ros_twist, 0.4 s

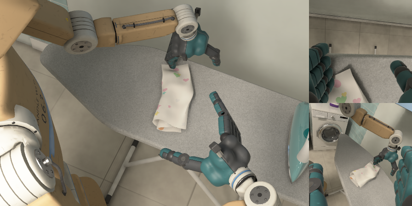R 461 -152 1205, -14 93 -34, 90 26 34, 156, tips 0 -96 181, 43 93 184, 14 93 184, -14 93 184, -43 93 184. L 679 237 930, 30 7 -95, 74 -65 19, 127, tips 0 79 180, 43 -75 184, 14 -75 184, -14 -75 184, -43 -75 184. Camera 113 -587 2240, 23 46 -86, 92 -38 5

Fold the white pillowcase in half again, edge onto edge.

right_twist: {linear: {x: -0.002, y: 0.000, z: 0.001}, angular: {x: 0.00, y: 0.00, z: 0.00}}
right_gripper: {position: 0.156}
right_thumb: {thumb_x: 0.000, thumb_y: 0.000, thumb_z: 0.000}
right_index: {index_x: 0.000, index_y: 0.000, index_z: 0.000}
right_middle: {middle_x: 0.000, middle_y: 0.000, middle_z: 0.000}
right_ring: {ring_x: 0.000, ring_y: 0.000, ring_z: 0.000}
right_little: {little_x: 0.000, little_y: 0.000, little_z: 0.000}
left_twist: {linear: {x: -0.036, y: 0.017, z: 0.001}, angular: {x: 0.00, y: 0.00, z: 0.00}}
left_gripper: {position: 0.128}
left_thumb: {thumb_x: 0.000, thumb_y: 0.000, thumb_z: 0.000}
left_index: {index_x: 0.000, index_y: 0.000, index_z: 0.000}
left_middle: {middle_x: 0.000, middle_y: 0.000, middle_z: 0.000}
left_ring: {ring_x: 0.000, ring_y: 0.000, ring_z: 0.000}
left_little: {little_x: 0.000, little_y: 0.000, little_z: 0.000}
